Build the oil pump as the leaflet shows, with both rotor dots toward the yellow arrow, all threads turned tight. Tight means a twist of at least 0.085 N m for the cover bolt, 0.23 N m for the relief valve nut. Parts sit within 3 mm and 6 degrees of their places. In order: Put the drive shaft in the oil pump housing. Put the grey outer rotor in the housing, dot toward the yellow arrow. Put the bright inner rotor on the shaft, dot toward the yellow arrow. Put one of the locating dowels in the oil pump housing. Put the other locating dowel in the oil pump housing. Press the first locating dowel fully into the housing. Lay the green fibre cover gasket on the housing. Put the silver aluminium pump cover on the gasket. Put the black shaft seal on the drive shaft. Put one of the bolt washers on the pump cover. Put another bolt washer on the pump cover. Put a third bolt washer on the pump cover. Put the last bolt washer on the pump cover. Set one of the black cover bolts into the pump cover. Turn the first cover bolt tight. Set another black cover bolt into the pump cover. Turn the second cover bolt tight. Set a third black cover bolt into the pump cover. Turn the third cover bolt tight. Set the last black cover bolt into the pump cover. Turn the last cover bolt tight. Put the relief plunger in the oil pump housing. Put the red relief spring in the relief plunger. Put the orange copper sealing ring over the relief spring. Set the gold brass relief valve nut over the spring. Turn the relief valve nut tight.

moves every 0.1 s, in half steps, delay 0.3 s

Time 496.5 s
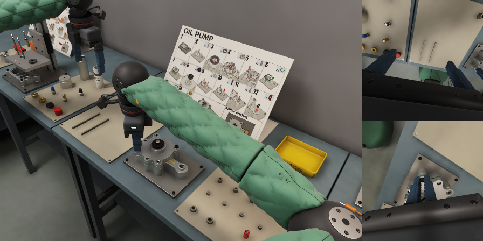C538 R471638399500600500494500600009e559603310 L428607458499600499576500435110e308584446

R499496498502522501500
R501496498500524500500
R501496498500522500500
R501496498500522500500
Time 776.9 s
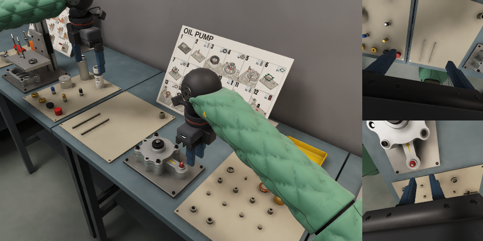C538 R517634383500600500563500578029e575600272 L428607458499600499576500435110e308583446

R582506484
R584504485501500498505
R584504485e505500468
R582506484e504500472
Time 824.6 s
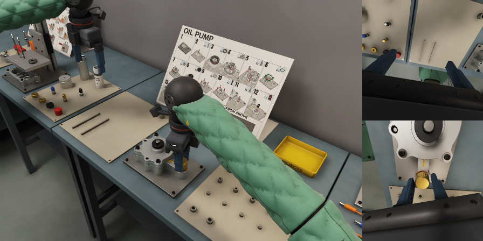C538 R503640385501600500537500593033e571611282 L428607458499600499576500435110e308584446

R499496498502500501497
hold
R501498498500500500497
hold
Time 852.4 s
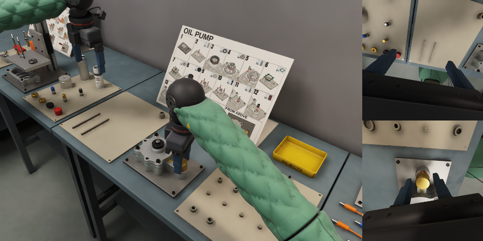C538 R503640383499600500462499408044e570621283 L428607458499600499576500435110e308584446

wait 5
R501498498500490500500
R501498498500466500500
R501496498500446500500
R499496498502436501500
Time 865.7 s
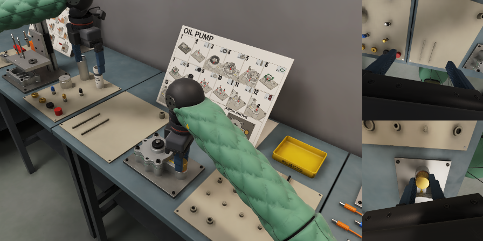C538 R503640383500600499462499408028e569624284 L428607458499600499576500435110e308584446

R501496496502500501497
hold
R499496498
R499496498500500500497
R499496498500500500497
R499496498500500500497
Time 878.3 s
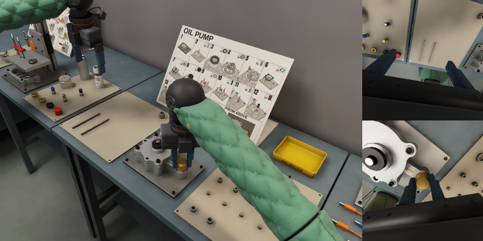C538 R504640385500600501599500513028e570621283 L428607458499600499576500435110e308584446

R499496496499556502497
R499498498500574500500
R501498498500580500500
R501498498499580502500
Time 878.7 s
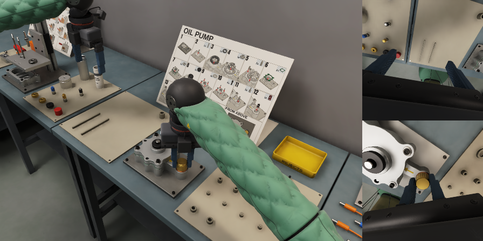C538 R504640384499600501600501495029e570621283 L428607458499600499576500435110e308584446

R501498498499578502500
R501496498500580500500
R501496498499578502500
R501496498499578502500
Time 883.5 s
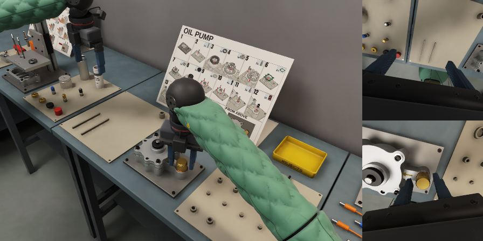C538 R504640385499600500599501488044e569621283 L428607458499600499576500435110e308584446

R501496498500434500500
R501496498502434501500
R499498498502436501500
R501498496502436499500
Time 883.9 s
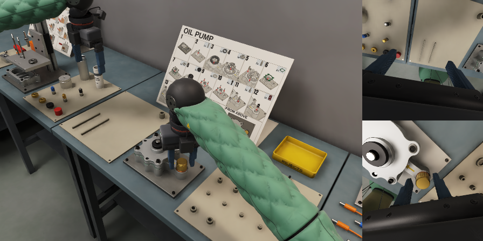C538 R504640385499600500594501534044e570621283 L428607458499600499576500435110e308584446

R501498498501436498500
R501498498500436500500
R499498498500436500500
R501498498500444500500
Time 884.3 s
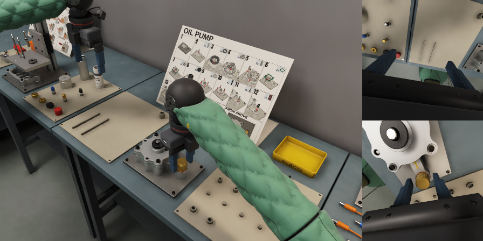C538 R503640385500600501569500572044e570620283 L428607458499600499576500435110e308584446

R501496498500470500500
R501496498500490500500
hold
hold
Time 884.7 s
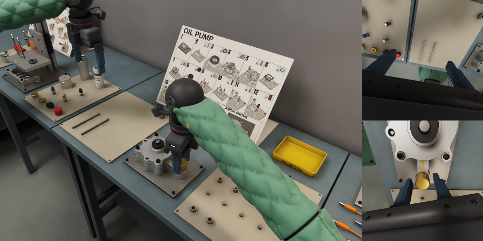C538 R503640385499600500539500592044e570619283 L428607458499600499576500435110e308584446

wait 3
R501498496502500501497
R501498496502500501497
hold
R499496498500500500497
hold
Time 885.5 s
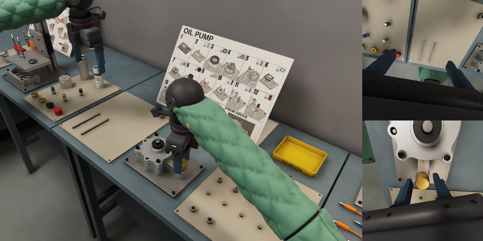C538 R503640385499600501538500592042e570619282 L428607458499600499576500435110e308584446

R501498498500500500497
R501498498
R501498498500500500497
hold
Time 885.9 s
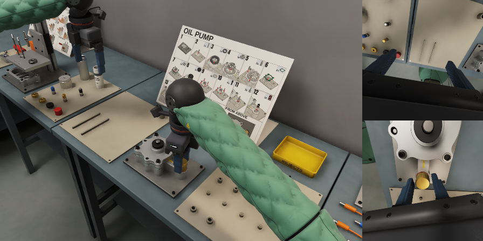C538 R503640385499600501538500592035e570619283 L428607458499600499576500435110e308584446

R499496498500500500497
hold
R501498498500500500497
hold
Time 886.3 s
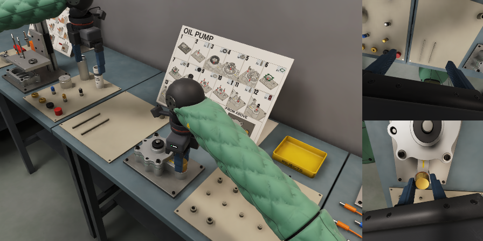C538 R503640385499600500538500592029e570619283 L428607458499600499576500435110e308584446

R501498498500500500497
R501498498500500500497
R501498498500500500497
R501498498500500500497
R501498496500500500497
R501498496500500500497
R501498496500500500497
R499498498500500500497
R499498498500500500497
hold
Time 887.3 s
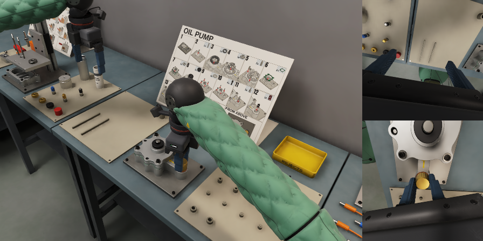C538 R503640385499600500538500592028e570619283 L428607458499600499576500435110e308584446

R499498498500500500497
R501496498500500500497
R501496498500500500497
hold
R501496498500500500497
R499496498500500500497
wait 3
R499498498500512500500
R501498498500544500500
R501498498500570500500
R501498498500582500500
R499498498500586500500
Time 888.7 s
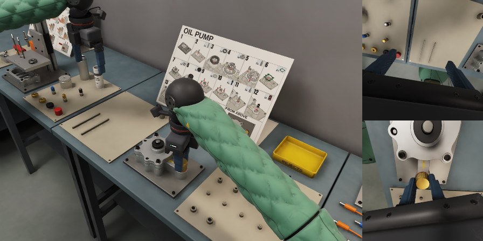C538 R503640385499600500544500590029e570619283 L428607458499600499576500435110e308584446

R499498496500586500500
R499498498499576502500
R499498498500554500500
R499498496500538500500
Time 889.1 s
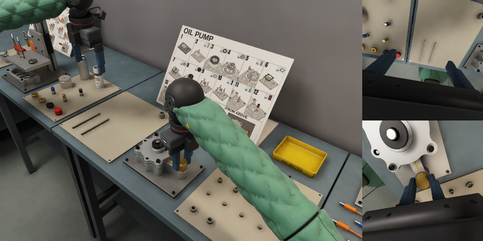C538 R504640385500600500586500551028e570620283 L428607458499600499576500435110e308584446

R499498496499530502500
R501498498499528502500
R501498498499528502500
R501496498500528500500
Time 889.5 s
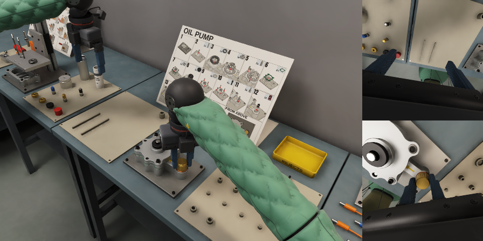C538 R504640385500600501599500517029e569621283 L428607458499600499576500435110e308584446

R501498498500530500500
R501498498500530500500
R501498498500530500500
R501496496500528500500
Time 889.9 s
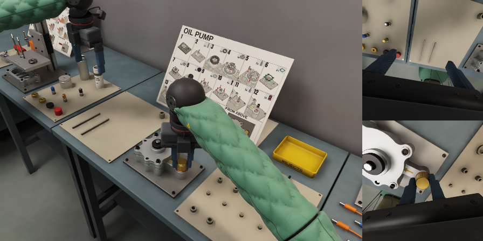C538 R504640384499600500600501497029e569622283 L428607458499600499576500435110e308584446

R501496496500528500500
R501496498500528500500
R501496498500528500500
R501496498500528500500
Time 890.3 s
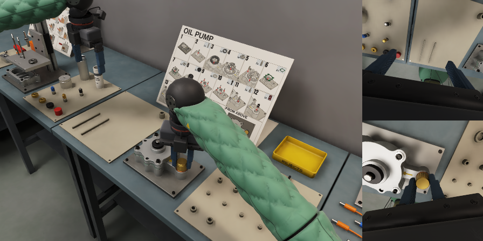C538 R504640384500600500597500477029e569622283 L428607458499600499576500435110e308584446

R499496496500530500500
R499496496499530502500
R499498498500528500500
R501498498500492500500
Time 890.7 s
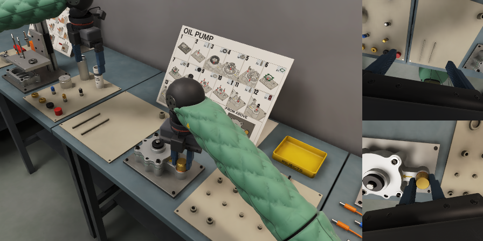C538 R504640384500600500591500459029e569622283 L428607458499600499576500435110e308584446

hold
hold
hold
R501498498501498498497
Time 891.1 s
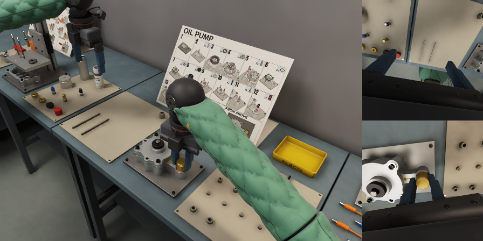C538 R504640384500600500588500453029e569622283 L428607458499600499576500435110e308584446

R501498498500500500516
hold
hold
hold
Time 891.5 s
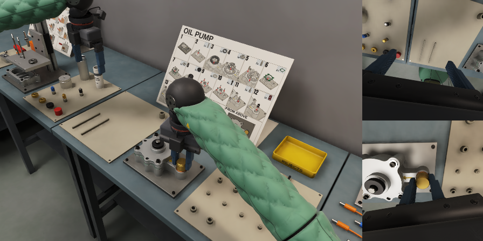C538 R504640384500600500589500454028e569622284 L428607458499600499576500435110e308584446

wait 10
R499496496500490500500
R499496496500466500500
R499498498502446501500
R499498498502436501500
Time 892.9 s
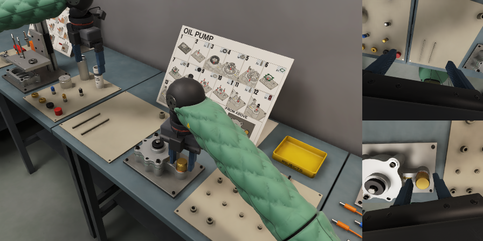C538 R504640384500600500589500454044e569622283 L428607458499600499576500435110e308584446

R501498498502434501500
R501496498500434500500
R501496498500446500500
R499496496500468500500
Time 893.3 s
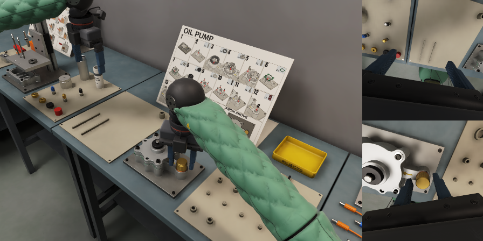C538 R504640384499600500600501491044e569622283 L428607458499600499576500435110e308584446

hold
hold
R501498498
hold
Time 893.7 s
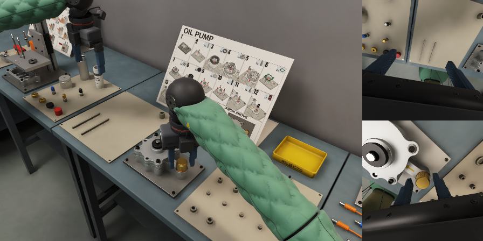C538 R504640384499600500597501522044e569621283 L428607458499600499576500435110e308584446

hold
hold
R501498498502500501492
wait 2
R499496498
R499496498500500500492
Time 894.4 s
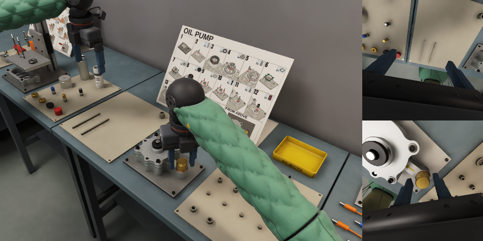C538 R504640384499600500598501522044e570621283 L428607458499600499576500435110e308584446

hold
R499496498500500500492
hold
hold
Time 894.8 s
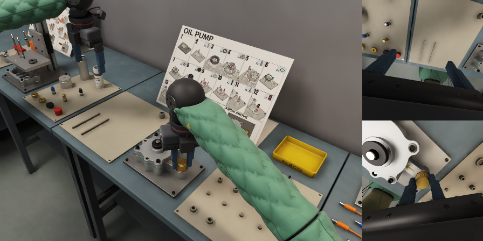C538 R504640384499600500598501522029e570621283 L428607458499600499576500435110e308584446

R501496498
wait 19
R499496498500504500500
R499498498500512500500
R499498498500520500500
R499496496500522500500
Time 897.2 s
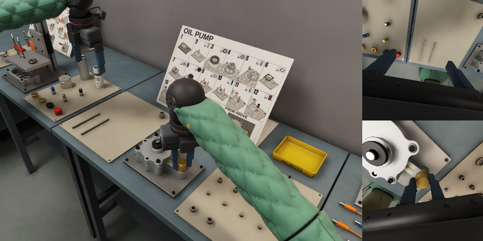C538 R504640384499600500598501522028e569621283 L428607458499600499576500435110e308584446

R501496496500518500500
R501496496500512500500
R501496498500510500500
R501496498500508500500
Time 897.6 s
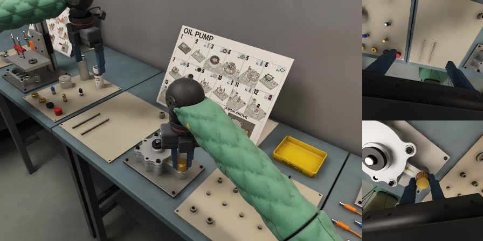C538 R504640384500600500599500510028e569621283 L428607458499600499576500435110e308584446

R501496498500508500500
R501496498500508500500
R501496498500510500500
R501496496500510500500
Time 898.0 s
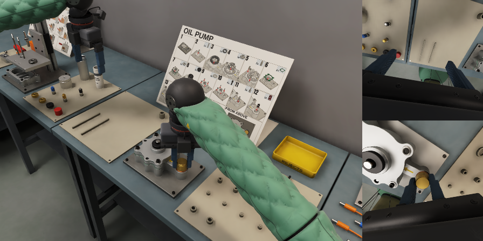C538 R504640384500600500600500505028e569621283 L428607458499600499576500435110e308584446

R501496496500510500500
R499496498500508500500
R499496498500508500500
R499496498500510500500
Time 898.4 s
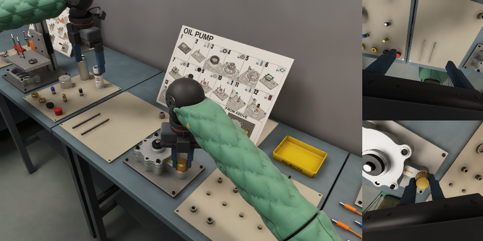C538 R504640384500600500600500499028e569621283 L428607458499600499576500435110e308584446

R501498496500498500500
hold
hold
hold
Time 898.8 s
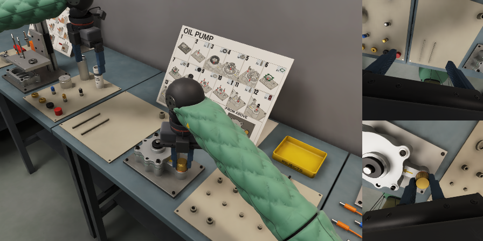C538 R504640384500600500600500494028e569621283 L428607458499600499576500435110e308584446

hold
R501498498500498500517
hold
hold
hold
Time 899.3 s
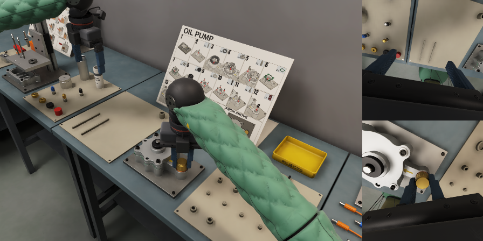C538 R504640384500600500600500497029e569621283 L428607458499600499576500435110e308584446

hold
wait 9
R499488498e501490502
R499474498e506468502
R501452496e508434502
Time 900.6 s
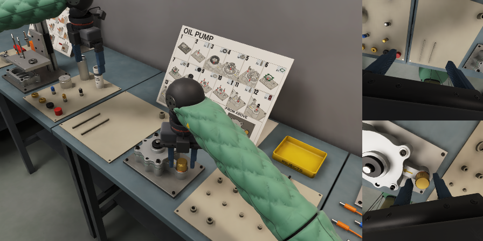C538 R504640384500600500600500497045e569621283 L428607458499600499576500435110e308584446

R503438497502500501504e512406493
R511422491502502501500e513386483
R525422480500506500514e513392468 Le510502503
R545432465500510500500e514426450
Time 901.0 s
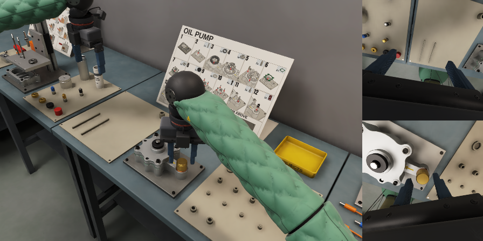C538 R504632384500600500600500498045e571608283 L428607458499600499576500435110e308584446

R561452453500514500511e515452434
R569464447500516500500e515470425
R572464446500516500510e515482427
R568464447500516500500e511494432 Le509502505
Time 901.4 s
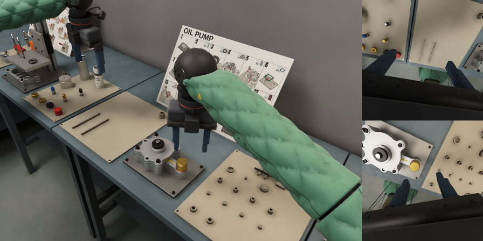C538 R512620378500600500600500491070e574591272 L428607458499600499576500435110e308583446

R569464447500516500510e509492432
R570468445500516500500e507500433
R569464449500516500508
R564466450500514500500e502488442
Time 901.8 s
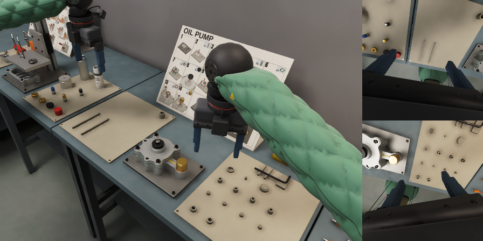C538 R527613367500600501598500479090e577587255 L428607458499600499576500435110e308584446

R554472457500512500500e499470448
R538480469500510500500e498472464
R523486479
R509494490
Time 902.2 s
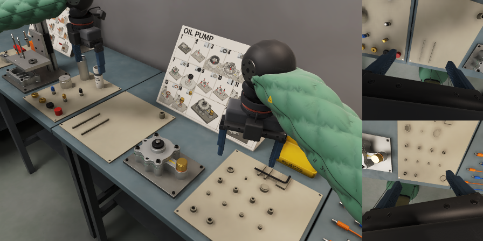C538 R540607358500600501595500470098e578583241 L428607458499600499576500435110e308584446

R503496497501500498505
hold
hold
R499498498500500500497
